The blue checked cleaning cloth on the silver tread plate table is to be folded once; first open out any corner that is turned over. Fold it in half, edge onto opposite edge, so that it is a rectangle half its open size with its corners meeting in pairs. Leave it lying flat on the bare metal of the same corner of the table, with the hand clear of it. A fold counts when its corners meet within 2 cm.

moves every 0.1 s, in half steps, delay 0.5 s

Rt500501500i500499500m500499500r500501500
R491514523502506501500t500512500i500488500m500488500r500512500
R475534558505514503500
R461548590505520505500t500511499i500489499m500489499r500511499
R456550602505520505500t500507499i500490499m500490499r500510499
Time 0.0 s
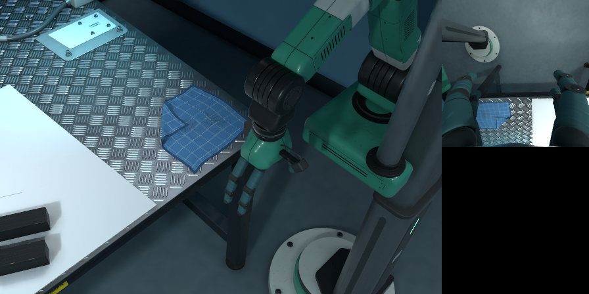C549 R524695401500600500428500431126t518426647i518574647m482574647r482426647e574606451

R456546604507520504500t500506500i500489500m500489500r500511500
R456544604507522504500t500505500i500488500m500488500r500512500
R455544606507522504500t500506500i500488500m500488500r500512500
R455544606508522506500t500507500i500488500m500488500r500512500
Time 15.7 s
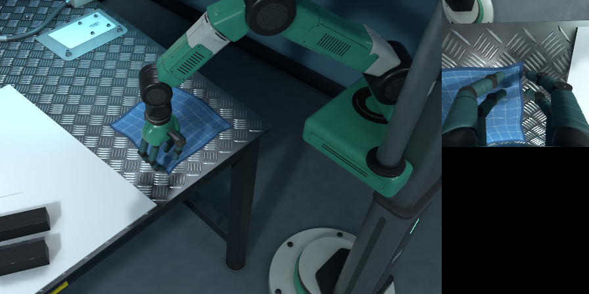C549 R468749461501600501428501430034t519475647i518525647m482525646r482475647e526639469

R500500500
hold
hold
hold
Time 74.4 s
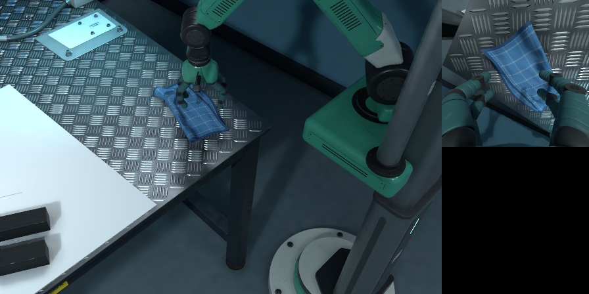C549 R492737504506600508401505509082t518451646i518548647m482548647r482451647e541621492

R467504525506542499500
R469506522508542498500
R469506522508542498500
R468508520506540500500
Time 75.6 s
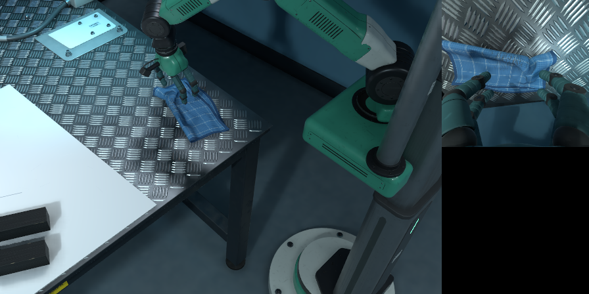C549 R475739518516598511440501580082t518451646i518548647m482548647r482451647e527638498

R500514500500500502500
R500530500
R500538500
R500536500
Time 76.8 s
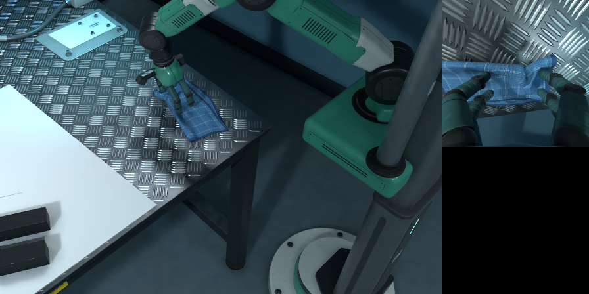C549 R473749519517598511447499585082t518451646i518548647m482548647r482451647e523644499

R500502500
R500506500502498501500
R500508502t500497500i500503500m500503500r500497500
R499506504i500504500
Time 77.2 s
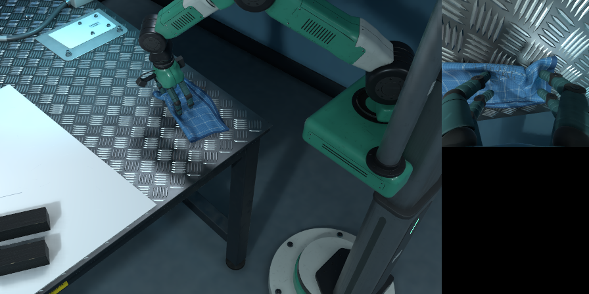C549 R473751519517598511447499585082t518451646i518548647m482548647r482451647e523645499

R498508507t500493501i500508500m500506500r500494500
R496506507t500494500i500507499m500505500
R496506507t500491500i500510499m500507500r500493500
R496504507t500492500i500509499
R496504507i500506500
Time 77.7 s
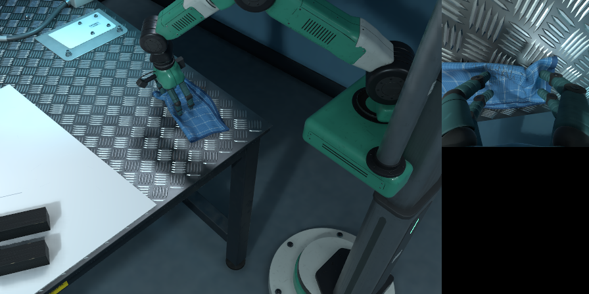C549 R473751519516598513446498584084t518450646i518549647m482550647r482450647e523645499

Rt500497500i500501500
Ri500497501
hold
Rt500501500i500497500
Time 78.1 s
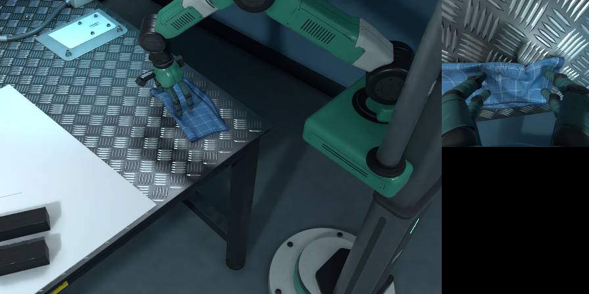C549 R472751520516598512447499584101t518442646i518558646m482556647r482444647e522646500

Rt500502500
R500500500500500500500t500506501i500496501m500496501r500504501
R500492500t500511502i500490502m500490501r500511501
R500482500502500500500i500490502m500489501r500511501
R500460498m500493500
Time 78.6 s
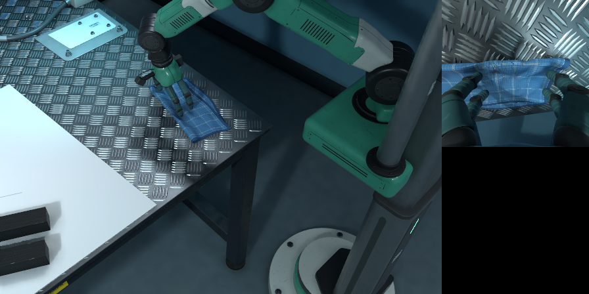C549 R472751521516598512447499584107t518437646i518560647m482558647r482442647e522647501

R500438498t500496499i500506499m500508499r500492499
R500420498
R500416500r500490499
R500440500
R500472500t500499500
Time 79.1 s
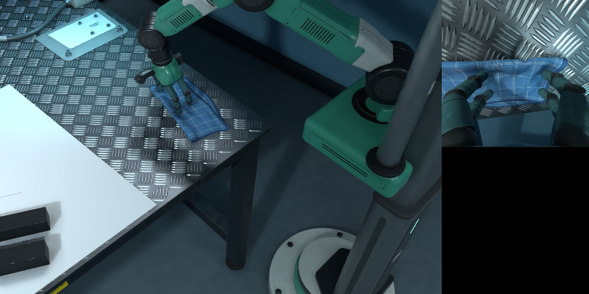C549 R472749521517598512446499584089t518446648i518551648m482549648r482451648e523646500

hold
hold
hold
R503472497t500490500i500511500m500511500r500490500
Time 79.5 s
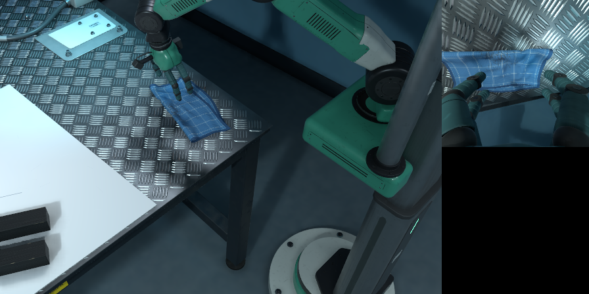C549 R472735521516598513446498584100t518442647i518558647m482558647r482442647e527639499

R507440494t500486500i500516500m500516500r500485500
R510410489
R513404486
R511412487t500497500r500498500
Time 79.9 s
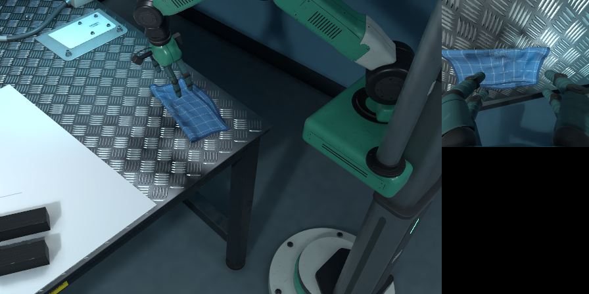C549 R472733521517598513446498584102t518441647i518558647m482558647r482441647e528637499

R512428489t500499500
R507458494
R503484497
hold
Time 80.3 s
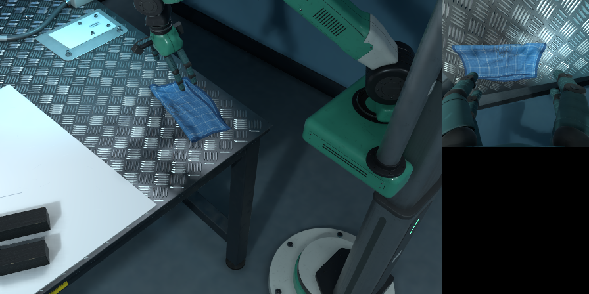C549 R473721520516598513446498584126t518427647i518574647m482574647r482427647e531633498

R500500500
hold
hold
hold
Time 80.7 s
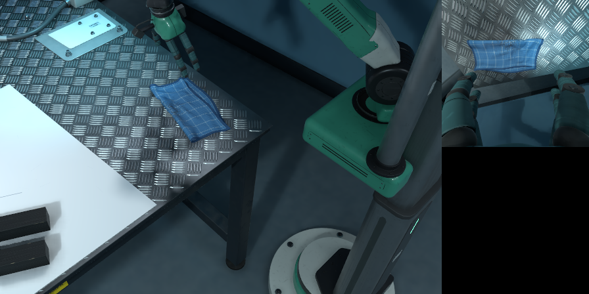C549 R475709518516598513446498584126t518426647i518574647m482574647r482426647e536627496

hold
hold
hold
hold
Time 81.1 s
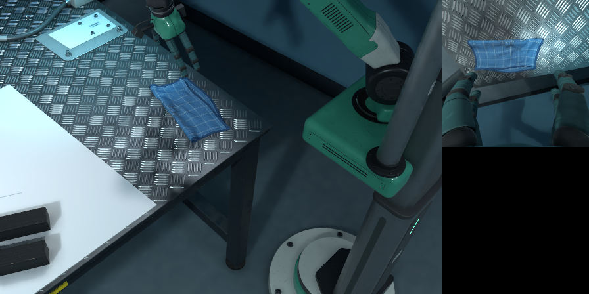C549 R475709518517598513446498584126t518426647i518574647m482574647r482426647e536627496

hold
hold
hold
hold
